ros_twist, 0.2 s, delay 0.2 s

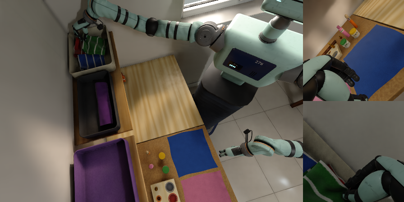R 423 -782 440, 25 -21 -95, 72 -62 32, 0, tips 12 29 105, 18 41 105, 4 42 105. L 427 169 122, 0 0 -100, -80 61 0, 26, tips 13 -20 104, 18 -59 105, 3 -59 105. Base. Camera 668 -94 955, -28 -28 -92, -59 81 -7

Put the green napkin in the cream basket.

right_twist: {linear: {x: 0.025, y: -0.021, z: -0.039}, angular: {x: 0.04, y: 0.04, z: -0.06}}
right_gripper: {position: 0.000}
right_thumb: {thumb_x: 0.000, thumb_y: 0.000, thumb_z: 0.000}
right_index: {index_x: 0.000, index_y: 0.000, index_z: 0.000}
right_middle: {middle_x: 0.000, middle_y: 0.000, middle_z: 0.000}
left_twist: {linear: {x: 0.000, y: 0.000, z: 0.000}, angular: {x: 0.00, y: 0.00, z: 0.00}}
left_gripper: {position: 0.027}
left_thumb: {thumb_x: 0.000, thumb_y: 0.000, thumb_z: 0.000}
left_index: {index_x: 0.000, index_y: 0.000, index_z: 0.000}
left_middle: {middle_x: 0.000, middle_y: 0.000, middle_z: 0.000}
cmd_vel: {linear: {x: 0.000, y: 0.000}, angular: {z: 0.00}}
